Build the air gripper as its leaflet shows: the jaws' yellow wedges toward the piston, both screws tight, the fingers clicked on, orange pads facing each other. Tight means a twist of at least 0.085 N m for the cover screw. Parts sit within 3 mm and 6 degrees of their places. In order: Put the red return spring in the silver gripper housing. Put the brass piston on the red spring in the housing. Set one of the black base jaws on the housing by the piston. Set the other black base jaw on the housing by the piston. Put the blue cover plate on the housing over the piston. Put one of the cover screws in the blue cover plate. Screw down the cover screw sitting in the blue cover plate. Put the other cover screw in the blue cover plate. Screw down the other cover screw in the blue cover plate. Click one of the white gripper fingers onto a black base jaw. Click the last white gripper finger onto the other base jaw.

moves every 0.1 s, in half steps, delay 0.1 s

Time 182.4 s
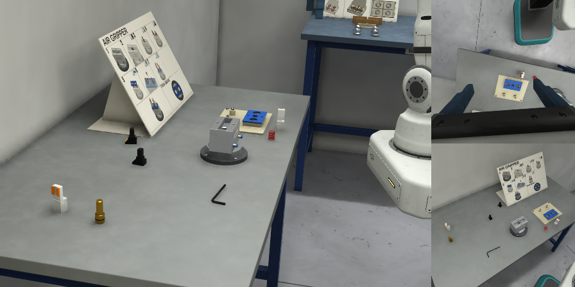C522 R576593730500600500508500400110e628517655

hold
B502500504
B508500515
B516500531
B524501549
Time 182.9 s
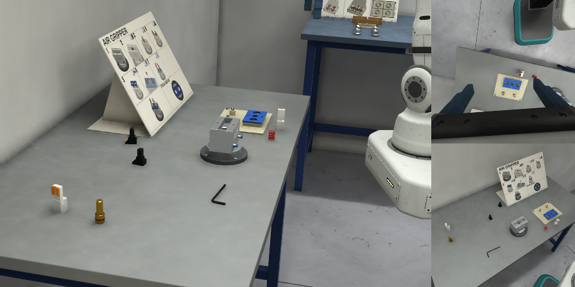C522 R571592728500600500511500401110e624517654

R496500499 B531501565
R497500497 B536502580
B540502592
B542503605
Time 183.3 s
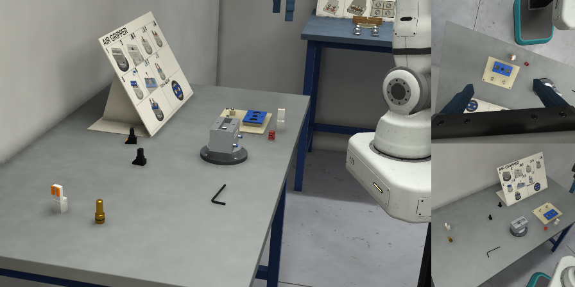C522 R545592713500600500524500403110e608517647

R498500499 B542505611
B540505610
R502500501500498500500 B536505603
B532508589
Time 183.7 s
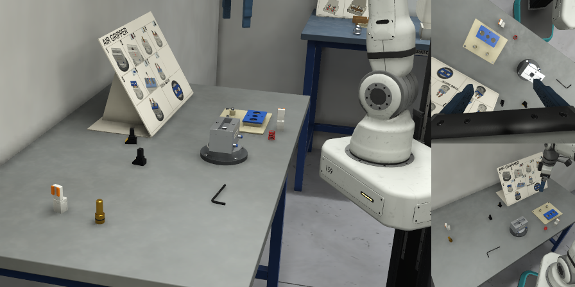C522 R512593684500600500547500412110e590517635

B527510566
B518508547
R504500514 B510510524
R504498506500502500500
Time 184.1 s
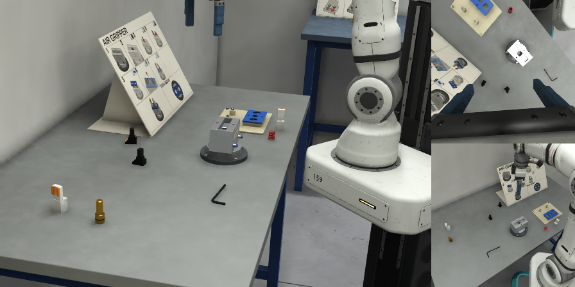C522 R497593664500600500560500420110e581517627

R503498499
hold
hold
hold
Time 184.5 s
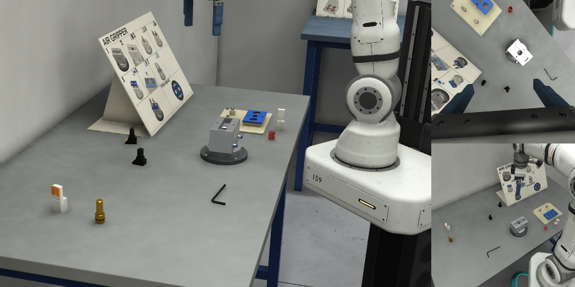C522 R497593664500600500560500420110e581517627

hold
hold
R514518507500500500460 B500500500
R533538514500500500460
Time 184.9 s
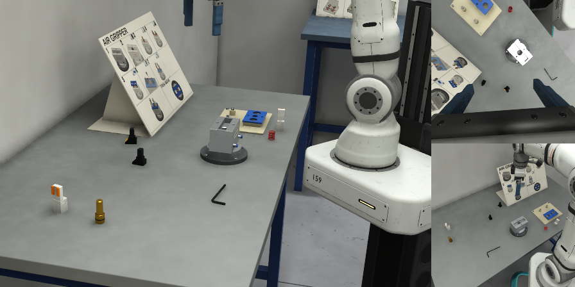C522 R498594664500600500559500420110e581517627

R554558521500500500460
R569574526500500500460
R574584530500500500460
R573590532500500500460
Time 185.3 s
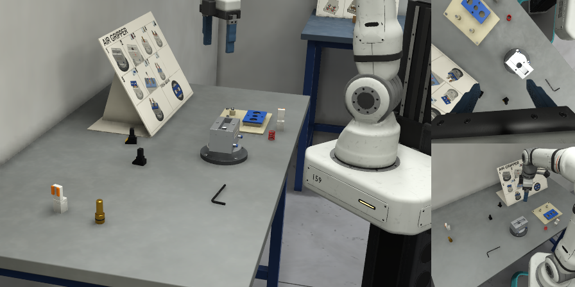C522 R512609670500600500559500420076e586516626

R573592532500500500460
R574594530501500498467
R574594530503500499500
R576594531
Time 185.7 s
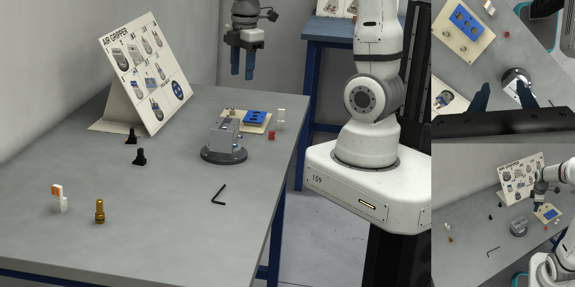C522 R528630677500600500559500420040e586517629

R576592531
R572588532
R562582528
R550574522
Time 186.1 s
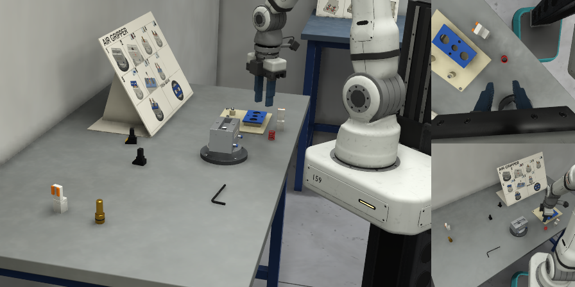C522 R544650683500600500559500420034e581519639

R532560511
R515546505
R506524502
hold
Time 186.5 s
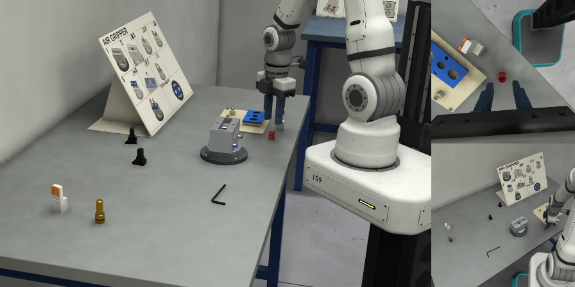C522 R548660685500600500560500420034e577521647

R500500500
hold
hold
R499510502
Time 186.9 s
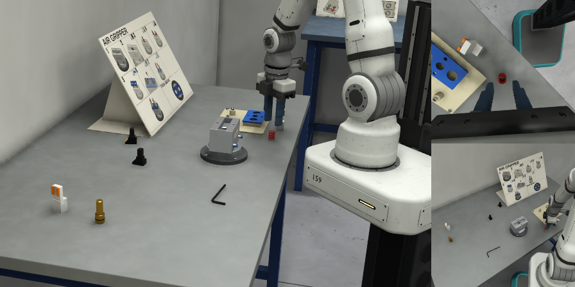C522 R548660685500600501559500420034e577522647

R499522502
R499530504
R499530502
R500524500
